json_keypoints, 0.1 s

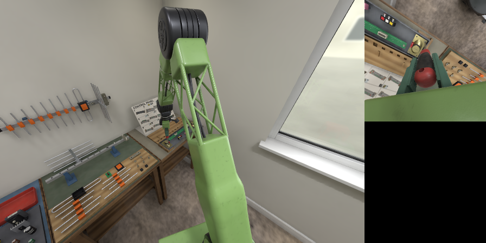R 740 81 163, 0 0 -100, -98 19 0, 32. Base. Camera 25 170 760, 79 -23 -56, -28 -96 0
{"arm": {"points": [739.1, 80.8, 282.8, 765.2, 76.0, 162.8, 713.8, 85.9, 162.7]}, "base": [0.0, 0.0, 0.000]}

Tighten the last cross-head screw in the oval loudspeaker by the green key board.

{"arm": {"points": [738.9, 79.7, 282.7, 749.4, 81.5, 162.8, 729.1, 78.4, 162.7]}}
